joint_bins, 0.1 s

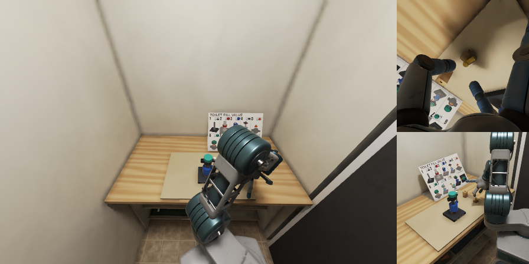R joints -31 99 13 128 -23 23 -135, 447 -208 97, 42 -9 -90, 21 98 0, 42, tips 0 -30 158, 124 0 138, 0 31 158, -124 0 138. Torso joints 588. Base. Camera 25 147 755, 79 -15 -60, -18 -98 0

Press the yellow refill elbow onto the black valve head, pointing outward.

130 115 137 118 140 137 133 48 128 128 128 128 128 128 128 128 128 129 128 128 128 128 128 128
